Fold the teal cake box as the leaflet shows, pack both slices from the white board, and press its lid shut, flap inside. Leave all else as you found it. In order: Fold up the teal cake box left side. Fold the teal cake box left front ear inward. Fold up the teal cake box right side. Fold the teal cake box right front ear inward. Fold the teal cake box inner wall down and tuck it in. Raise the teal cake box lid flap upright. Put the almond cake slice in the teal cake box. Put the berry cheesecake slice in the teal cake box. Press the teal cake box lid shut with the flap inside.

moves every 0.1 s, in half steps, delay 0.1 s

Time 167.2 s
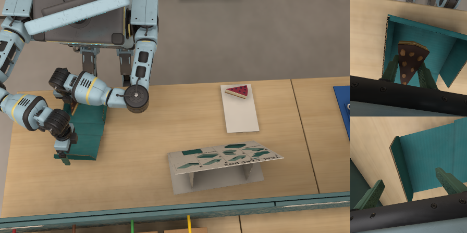C568 R406806331499597476503524597110e336756378 L400816392500600500600500496039e475765374

hold
L502502501
L502508501
L499516502
L499526502
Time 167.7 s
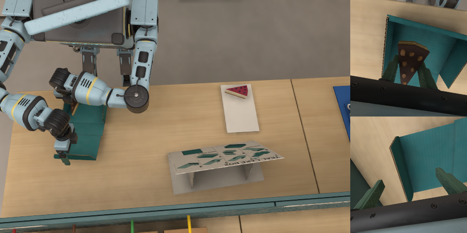C568 R405806331499597476503524597110e336756378 L400817392500600500600500496039e475767374

L501534503e499512502
L501536503
L501536503
L500538504
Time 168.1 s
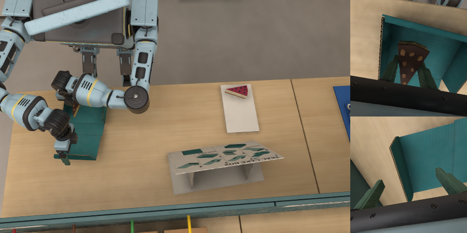C568 R405807331499597476503524597110e336756378 L400825392500600500600500496039e475770374

L500536504
L500528504
L501520503
L499512502
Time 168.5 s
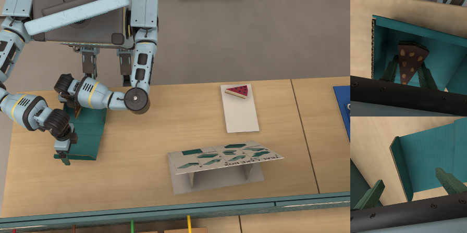C568 R405806331499597476503524597110e336756378 L400832393500600500600500496039e475774375

hold
hold
L500498500
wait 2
L500500500
